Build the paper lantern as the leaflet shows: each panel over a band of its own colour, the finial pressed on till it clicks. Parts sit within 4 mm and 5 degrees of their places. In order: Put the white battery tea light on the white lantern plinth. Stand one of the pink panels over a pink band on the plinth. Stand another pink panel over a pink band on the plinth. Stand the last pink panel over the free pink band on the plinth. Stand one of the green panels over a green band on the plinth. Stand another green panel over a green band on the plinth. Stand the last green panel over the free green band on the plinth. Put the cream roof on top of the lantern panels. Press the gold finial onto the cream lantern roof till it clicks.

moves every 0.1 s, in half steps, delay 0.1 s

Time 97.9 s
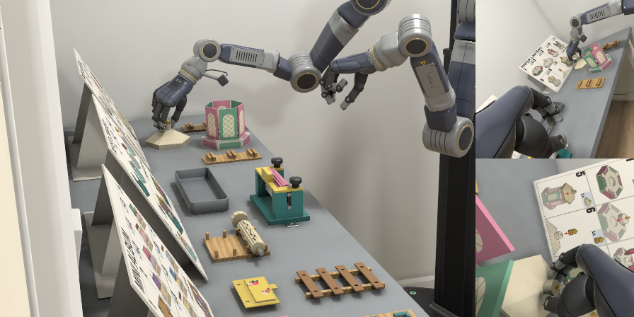C518 R446647786472593523436500423023t515528625i524568626m507564626r491540566l478539559e544619820 L552607681471594517581534451016t515469625i523437626m507438625r490460566l479461559e616631686

Rt500504499i500497500m499497499
R503494499t501511497i499494499m499495497r499500498l501500499
R503488499t501519495i499492498m499494496r500500497l501500497
R502480501t502520494i499491498m500492496r500500497
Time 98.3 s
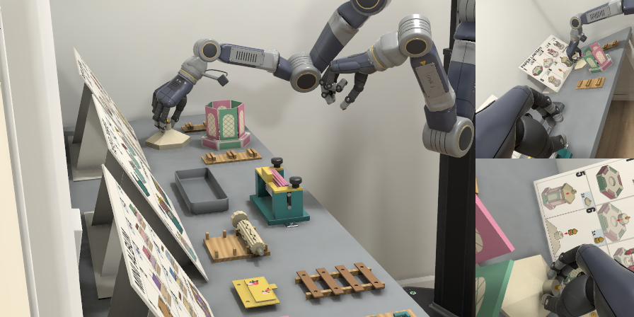C518 R446646786472593523436500423020t515529625i524567626m506561626r490540565l479539559e544619820 L552607681471594517581534451016t515469625i523437626m507438625r490460566l479461559e616631686

R502472501t501518494m500490496r500500497
R502470501i499491498r500500497l500500498
R503474499i499491497l500500498
R503484499m499489495r500500497l501501498
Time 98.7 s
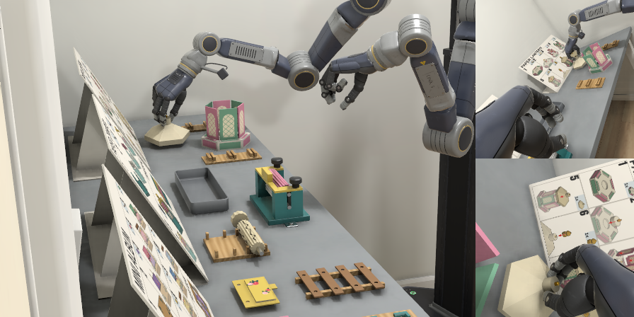C518 R446641786472593523437500423016t516533624i524566625m506561625r490540561l479539556e543618820 L552607681471594517581534451016t515469625i523437626m507438625r490460566l479461559e616631686

Rt500518494l501501498
Rr500501497l500501498
Rl500500498
R502494501
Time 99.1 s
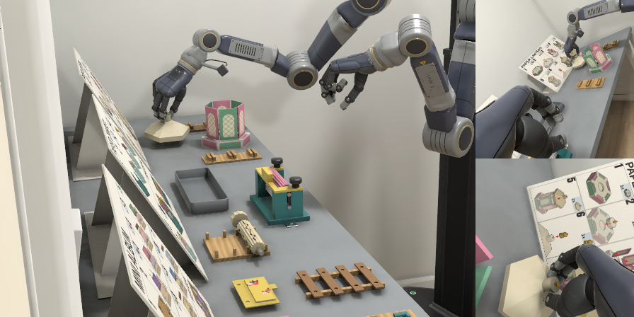C518 R446640786472593523436500423015t515533624i524565625m506561625r490540559l479541553e542617820 L552607681471594517581534451016t515469625i523437626m507438625r490460566l479461559e616631686

R502478501r499501499l500501499e488488509
R502456501
R506432500
R513414498r500501499l500501499
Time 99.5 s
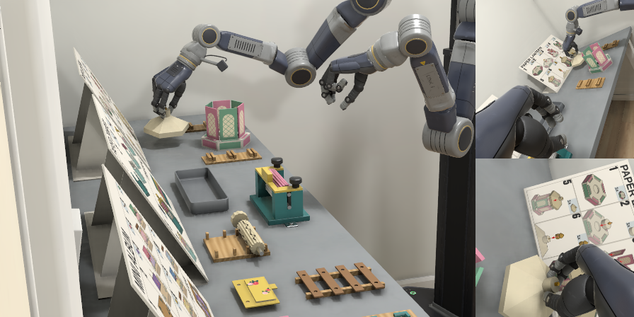C518 R446635786472593523437500423015t515533624i524565625m506561625r490541557l478541552e541615822 L552607681471594517581534452016t515469625i523437626m507438625r490460566l479461559e616631686

R531408496498502499500
R549414494496504499500
R568434492494504498500
R584456490492504497500
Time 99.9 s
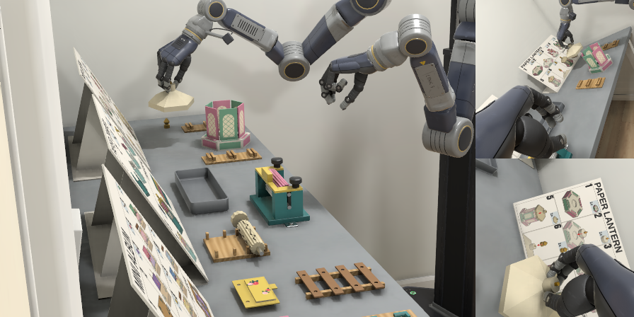C518 R452616785472594522435499424015t515533624i524565625m506561625r490542556l478542551e537611823 L552607681471594517581534451016t515469625i523437626m507438625r490460566l479461559e616631686

R595478489492506497500
R598494488492508497500e541534504
R596506487491506497500
R588516491493504495500
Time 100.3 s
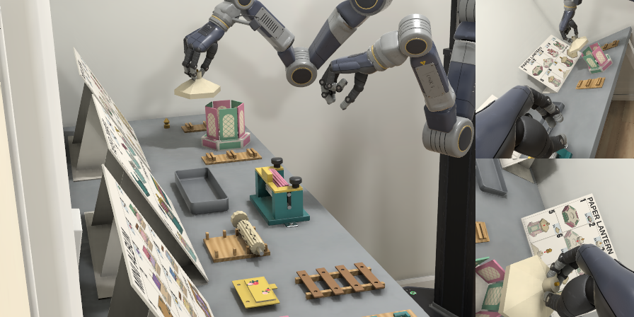C518 R471610783474595517432495427015t515533624i524565625m506561625r490542556l478542551e544617824 L552607681471594517581534451016t515469625i523437626m507438625r490460566l479461559e616631686

R564522493495504496500
R536520494
R516514497
R509510499
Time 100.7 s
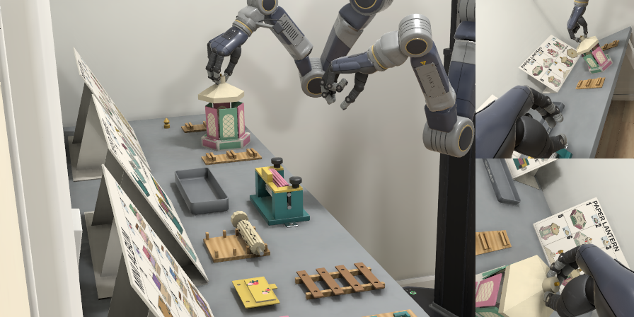C518 R485614781476596514430493429015t515533624i524565625m506561625r490542556l478542551e554624823 L552607681471594517581534451016t515469625i523437626m507438625r490460566l479461559e616631686

hold
R504502499
hold
hold
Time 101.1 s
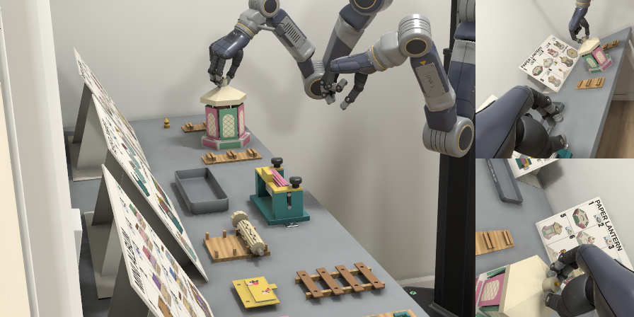C518 R486616781476596514430493429015t515533624i524565625m506561625r490542556l478542551e555625822 L552607681471594517581534451016t515469625i523437626m507438625r490460566l479461559e616631686

hold
R503500499
R503502499498502499500
R503504497
R503504497498502499500
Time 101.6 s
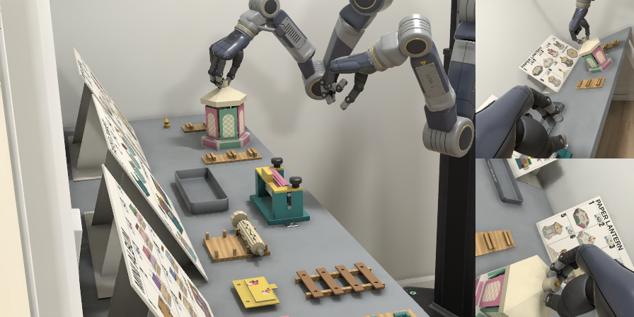C518 R486616781477596513429493429015t515533624i524565625m506561625r490542556l478542551e556626822 L552607681471594517581534451016t515469625i523437626m507438625r490460566l479461559e616631686

R503504497499502497500
hold
R503502499500502500500
R504506499
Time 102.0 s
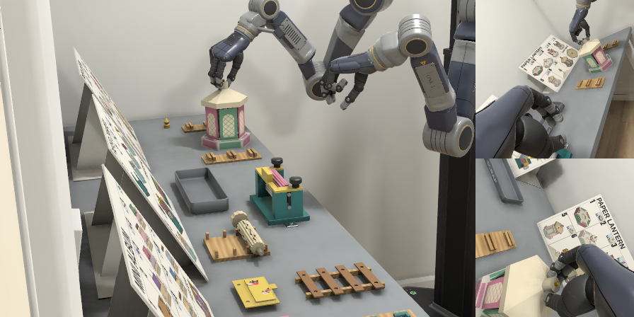C518 R487617780478597513429493430015t515533624i524565625m506561625r490542556l478542551e556626821 L552607681471594517581534451016t515469625i523437626m507438625r490460566l479461559e616631686

R504508501
R503508503i498491497m500490496r500501500
R501508503
R501506503
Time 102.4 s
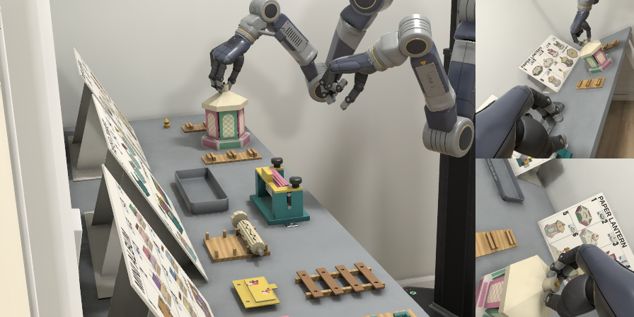C518 R487620780478597513428493431015t515533624i524565625m506561625r490543556l478542551e558627821 L552607681471594517581534451016t515469625i523437626m507438625r490460566l479461559e616631686

R501506503
R502506501
R503506499
hold
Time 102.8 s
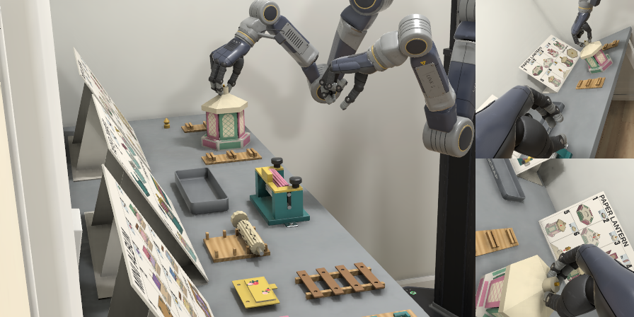C518 R487621781478597513428493431015t515533624i523565625m506561625r490543556l478542551e559628820 L552607681471594517581534451016t515469625i523437626m507438625r490460566l479461559e616631686

hold
Rt500509497i499495499m500495498
Rt501500500i500499500m500499500
Rt500499500i500502500m500501500
Rt500498500i500503500m500503500
Rt500497500i500504500m500504500
Rt500491500i500508500m500511500r500499502l500499501
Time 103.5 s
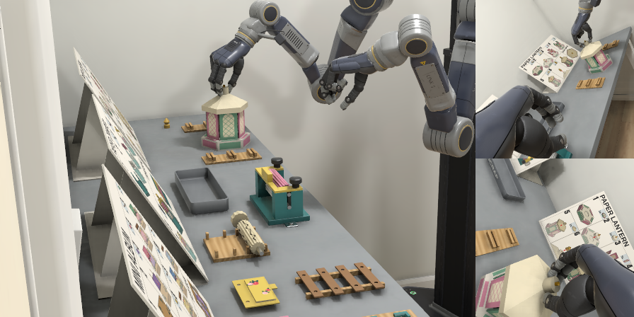C518 R487622780478597513428493431020t515530624i523568625m506563625r490543556l478542551e560628820 L552607681471594517581534452016t515469625i523437626m507438625r490460566l479461559e616631686

Rt500489500i500509500m500512500r500497503l501497503
Ri500505500r500498506l501498506
Rr500499504l501498505
Rl500500502
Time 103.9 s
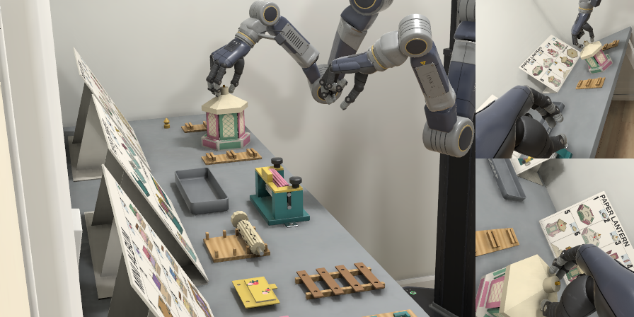C518 R487622780478597513428493431041t515520624i524576625m506575625r490540561l479540555e560628820 L552607681471594517581534452016t515469625i523437626m507438625r490460566l479461559e616631686

R502492501r500500502l500500502
R502484501l500500502
R502472501r500500502
R502462501r500500502l500500502
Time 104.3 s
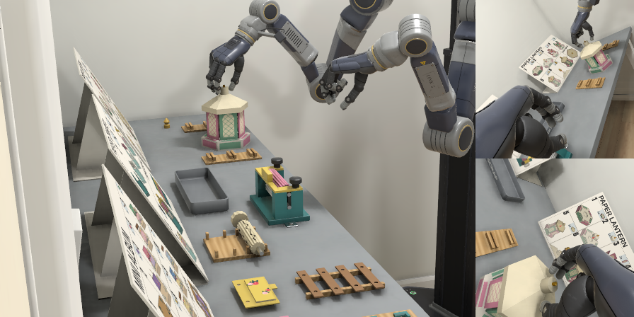C518 R487619780478597513428493431042t515519624i523576625m506576625r490540563l479539558e558628820 L552607681471594517581534451016t515469625i523437626m507438625r490460566l479461559e616631686

R495458509498502499500r500500502
R478460526497506497500r500500502
R461478545496508494500
R448510558494510494500e490486522
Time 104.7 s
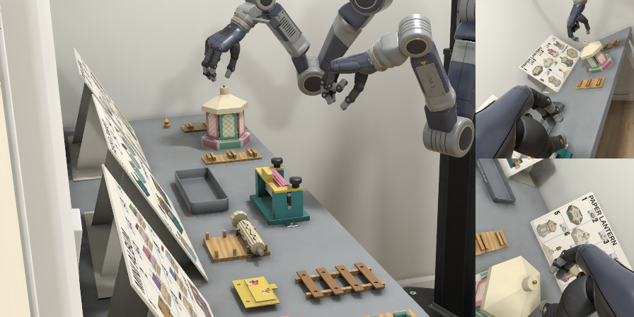C518 R483611784480597512426493433042t515519624i523576625m506576625r490540566l478539559e551622823 L552607681471594517581534452016t515469625i523437626m507438625r490460566l479461559e616631686

R439534563494514494500
R439544563494514494500
R443548565494512494500
R446550563494512494500
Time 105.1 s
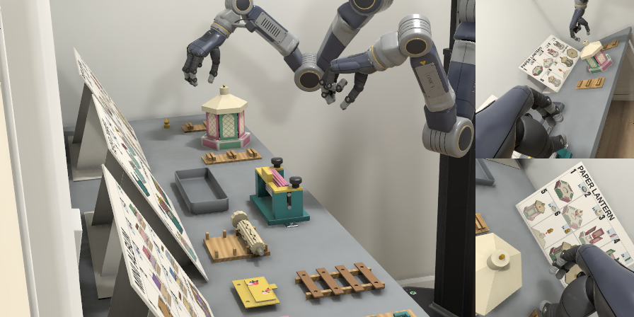C518 R470619798487599509420495441042t515519624i523576625m506576625r490540566l478539559e550620827 L552607681471594517581534452016t515469625i523437626m507438625r490460566l479461559e616631686

R446550563494514494500
R444550563495514496500
R444550563495512496500
R444548563496512494500
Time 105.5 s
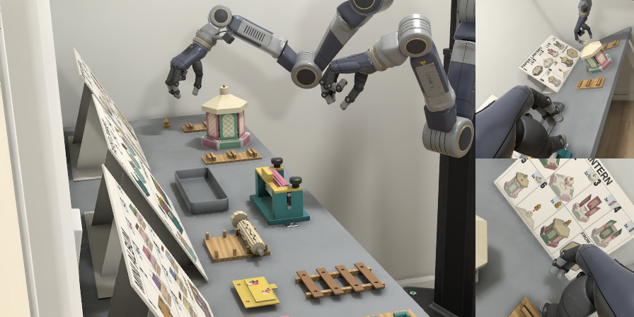C518 R457631812493600505414497449042t515519624i523576625m506576625r490540566l478539559e548618828 L552607681471594517581534451016t515469625i523437626m507438625r490460566l479461559e616631686

R444548561496512494500
R446548557495512496500
R456544546495510496500
R470536530
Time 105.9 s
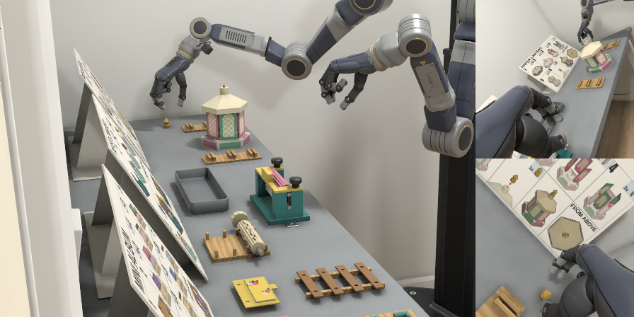C518 R445642825499600501410500457042t515519624i523576625m506576625r490540566l478539559e542612830 L552607681471594517581534451016t515469625i523437626m507438625r490460566l479461559e616631686

R484524515500504500500
R494510504
hold
hold
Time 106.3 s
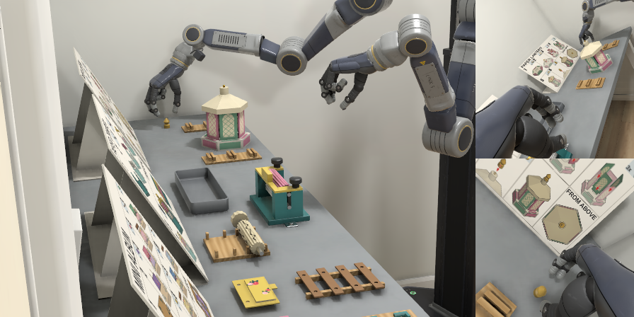C518 R441646828500600500409500459042t515519624i523576625m506576625r490540566l478539559e538608829 L552607681471594517581534451016t515469625i523437626m507438625r490460566l479461559e616631686

hold
hold
R504516501t500503500i500497500m500497500
R506534502500498500500t501505499i500498500m500497499
R504540499t500502500i500498500m500497500
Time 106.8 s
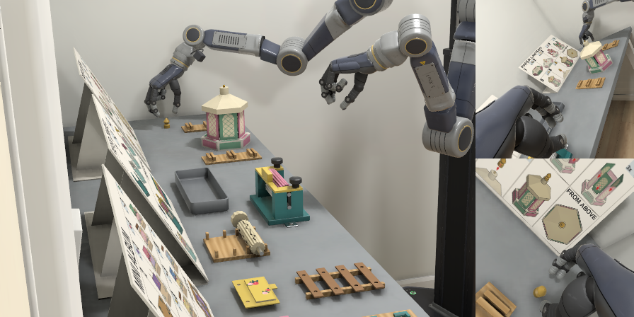C518 R441648829500600500409500459041t515519624i523575625m506575625r490540566l478539559e538609829 L552607681471594517581534451016t515469625i523437626m507438625r490460566l479461559e616631686

R504534501t500505499i500499500m500497499
R502518501t501510499i500496500m500495499r500500497l501500498
R503504499t500501500i500499500m500499500r499500500l501500500
Rt500496501m500502501r500500501e502498505
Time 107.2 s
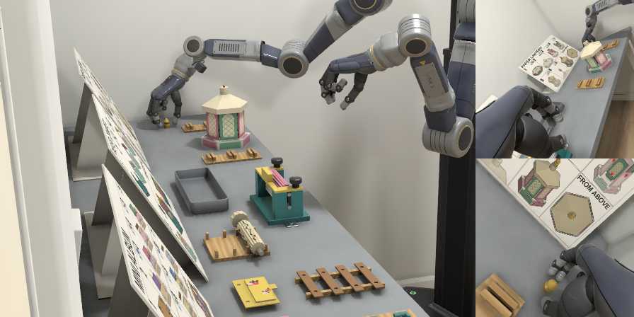C518 R442656829500600500409500458031t515526623i523572625m506570624r490540565l479539559e539610828 L552607681471594517581534451016t515469625i523437626m507438625r490460566l479461559e616631686

hold
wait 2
Rt500499500
R503496499
hold
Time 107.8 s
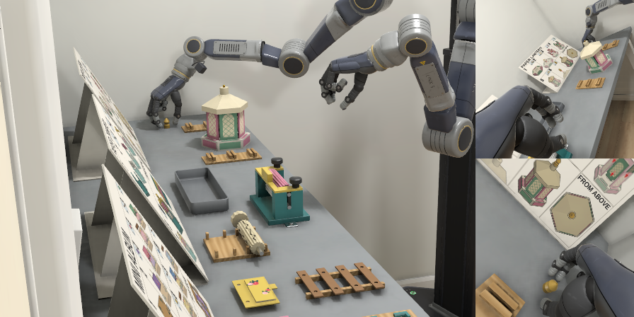C518 R442655829500600500409500459035t515522624i523572625m506572625r490540566l479539559e539610829 L552607681471594517581534451016t515469625i523437626m507438625r490460566l479461559e616631686

R503496499
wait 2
Rt500504500i500497500m500496500
Rt500505500i500496500m500495500
Rm500495500
Rt500504500i500496500m500495500
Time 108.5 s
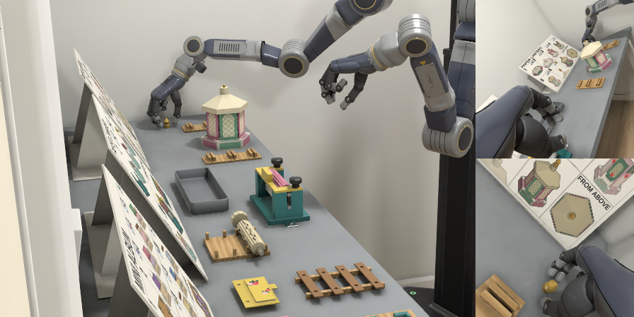C518 R442655829500600500409500458030t515524624i523570625m506569625r490540566l479539559e539610829 L552607681471594517581534451016t515469625i523437626m507438625r490460566l479461559e616631686

Rt500504500i500496500m500495500
Rt500504500m500495500
Rt500504500i500496500m500495500
Rt500504500i500496500m500495500
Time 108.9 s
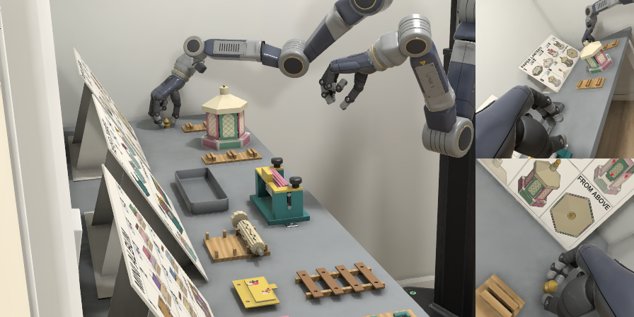C518 R442655829500600500409500458020t515529624i523565625m506563625r490540566l479539559e539610829 L552607681471594517581534451016t515469625i523437626m507438625r490460566l479461559e616631686

Rt500504500i500496500m500495500
Rt500504500i500496500m500495500
Rt500504500i500496500m500494500
Rt500499500i500496500m500499499
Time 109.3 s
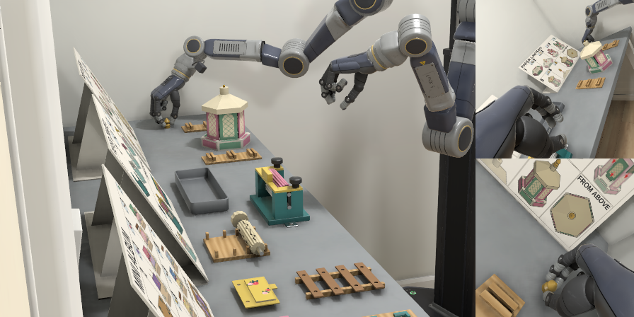C518 R442655829500600500409500458011t515533624i524560625m506557626r490540566l479539559e539610829 L552607681471594517581534451016t515469625i523437626m507438625r490460566l479461559e616631686

R503496499t500503499i500499500m500498499
R503494499t500509497i499498499m500497498r500500498l500500499
R503488499t501515495i499497498m500495497r500500497l500500497
R504476501t501511497m500496498
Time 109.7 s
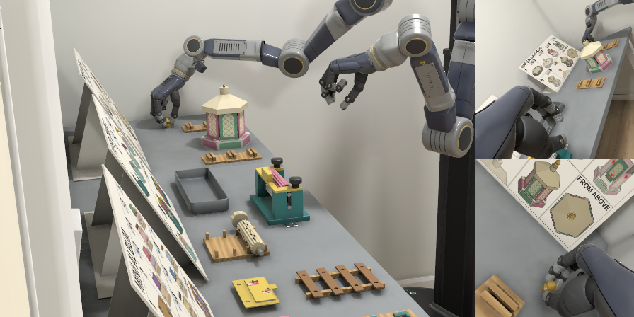C518 R442655829500600500409500458009t515534624i524559625m506556625r490540566l479539559e539610829 L552607681471594517581534451016t515469625i523437626m507438625r490460566l479461559e616631686

R504470501i499495498m500495498r500500497l501500497
R503470499t500508498r500500497l501501498
R503476497l501501498
R503486497r500500497l500500498
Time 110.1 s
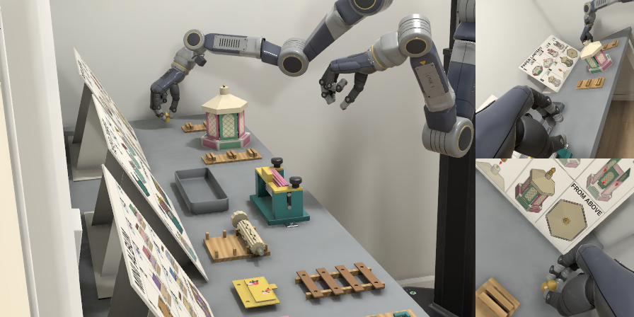C518 R442650829500600500409500459007t516536624i523560625m507556625r490540562l479540556e539609830 L552607681471594517581534451016t515469625i523437626m507438625r490460566l479461559e616631686

hold
Rt500509497r500500497l500500498
hold
R505496498t500510497r499501498l500501498
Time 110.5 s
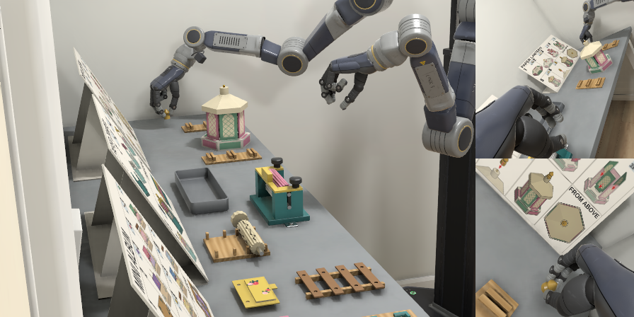C518 R442648829500600500409500459007t516535624i523559625m507555625r491540558l479540553e539609830 L552607681471594517581534451016t515469625i523437626m507438625r490460566l479461559e616631686

R514486484499500502500
R528474470
R544462454501500503500r500501499l500501499
R554452443t501511496i499494498m499494497
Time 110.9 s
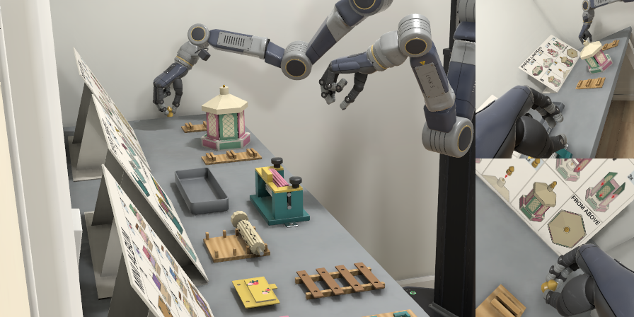C518 R446644824499600500409499459007t516536624i523559625m507556625r490541557l479541552e541612830 L552607681471594517581534451016t515469625i523437626m507438625r490460566l479461559e616631686

R560446439502500501500t501513496i499493498m499493497r500502499
R561442437502500501500
R559442436501500503500m500495498e517516493
R559444436
